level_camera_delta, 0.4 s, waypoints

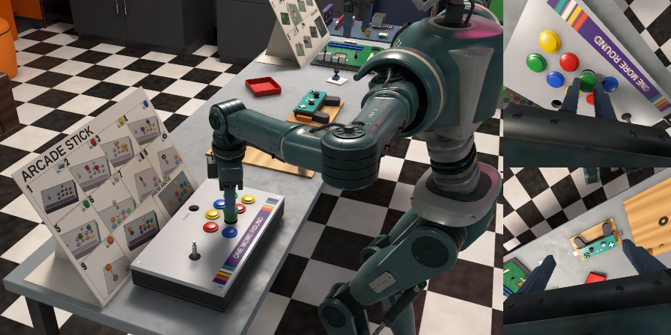R 309 482 1547, 0 100 0, -59 0 -81, 110. L -38 681 950, 0 100 0, 10 0 -99, 23. Base. Camera 1629, 1 53 85, 100 -1 0

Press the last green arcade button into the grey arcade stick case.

L500524500500500500477 B500500500
